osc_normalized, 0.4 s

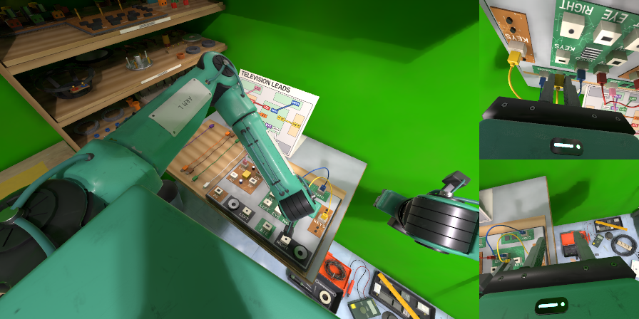R 520 -178 251, 63 -6 -77, -10 -99 0, 52. L 515 25 105, 62 -6 -78, 10 99 0, 17. Base. Head 32 50. Camera 121 39 708, 54 34 -76, 53 -85 0

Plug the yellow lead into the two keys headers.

[-0.002, -0.001, 0.002, 0.003, 0.004, 0.003, 0.01, 0.003, 0.008, -0.078, 0.002, -0.004, -0.003, 1.00, 0.000, 0.000, 0.000, 0.000, 0.000]
